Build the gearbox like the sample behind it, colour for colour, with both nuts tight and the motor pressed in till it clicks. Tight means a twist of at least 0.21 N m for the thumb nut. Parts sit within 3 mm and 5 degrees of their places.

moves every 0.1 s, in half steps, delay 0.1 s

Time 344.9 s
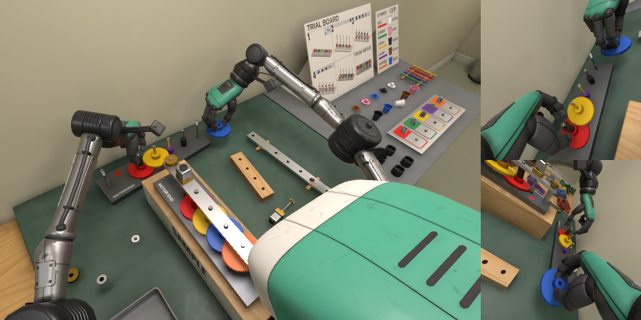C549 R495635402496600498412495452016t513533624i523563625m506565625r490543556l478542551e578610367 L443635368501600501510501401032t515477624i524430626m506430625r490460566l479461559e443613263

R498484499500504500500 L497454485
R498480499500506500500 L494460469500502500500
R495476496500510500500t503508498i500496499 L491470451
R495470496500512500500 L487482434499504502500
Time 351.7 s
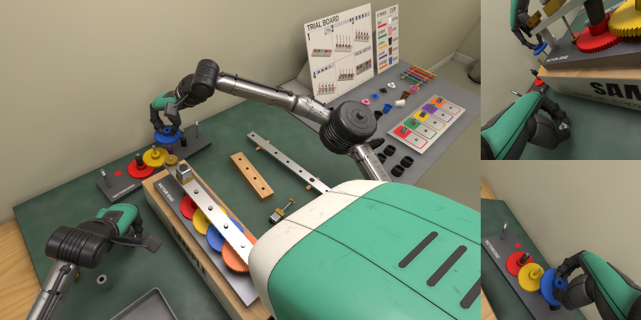C549 R460628384496600502410495544016t514534624i524564626m507566625r490543556l478542551e567597361 L450650318500600502502502400008t515468625i524448626m506443626r490457557l478458552e435621212

L500488500
L502488501
L500488500
L501492498
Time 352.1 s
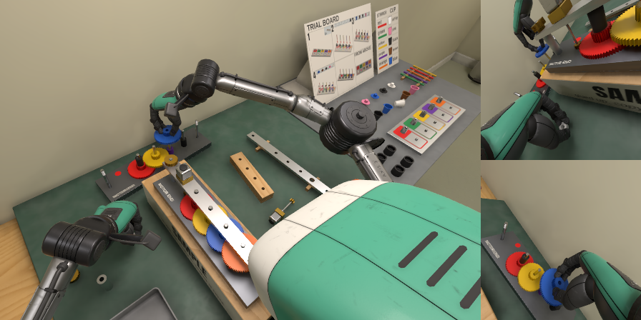C549 R460628384496600502410495544016t514534624i524564626m507566625r490543556l478542551e567597361 L450647318500600502501502400008t515468625i524449626m506443626r490458558l478459553e435620212

L501494498
hold
L500498500t499491498m500506498l501500500
Rt503507498i498493498m500496499
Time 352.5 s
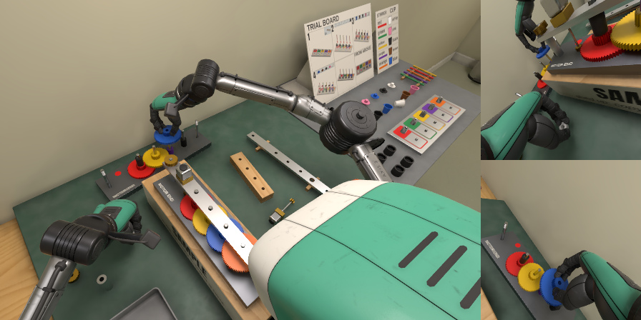C549 R460628384496600502410495544016t514534624i524564626m507566625r490543556l478542551e567597361 L450646318500600502502502400008t515468625i524449626m506443626r490458558l478459553e435620212

hold
Rt502506498i499494498m500497499
Rt501506499i499495499m500499500
Rr500499501l501500501 L500498500
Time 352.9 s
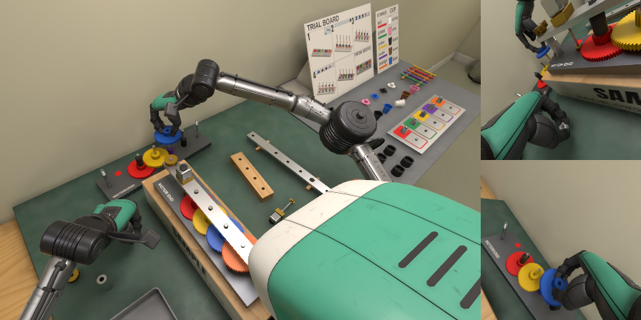C549 R460628384496600502410495544017t516533624i524563626m507565625r490543556l478542551e567597361 L450646318500600502501502400008t515468625i524449626m506442626r490458558l479459553e435620212

Ri499496499 L498496499
Rm500498499r500499502l501499502 L497494500
L494490501
L493486502
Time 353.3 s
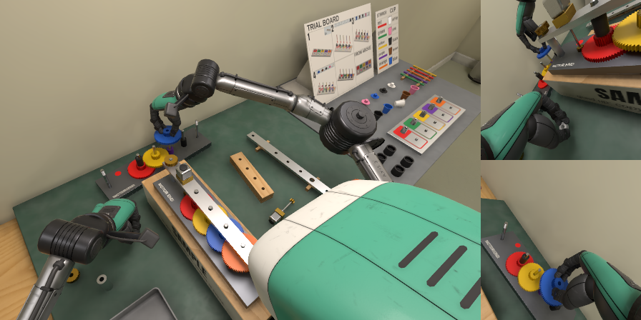C549 R460628384496600502410495544017t515533625i524564626m506566625r490542558l479541553e567597361 L450646318500600502501502400008t515468625i524449626m506442626r490458558l479459553e435620212

L489480504
L486476504
L481474507500504500500
L478476510500506500500
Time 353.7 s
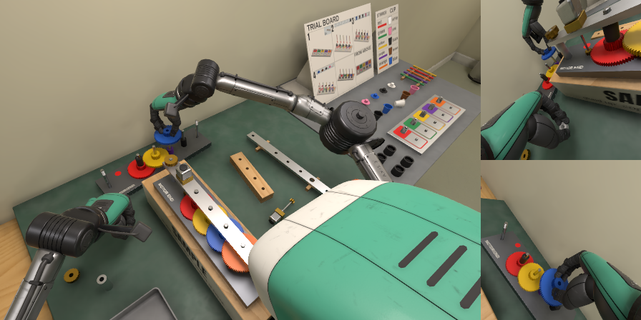C549 R460628384496600502410495544017t515533625i524564626m506565625r490542559l479541553e567597361 L447641319500600502501502400008t515468625i524449626m506442626r490458558l479459553e435619214

L473480514500508500500
L468482520500512500500
L464486525500516500500
L463494526502518501500t499491497i500502499m500507496
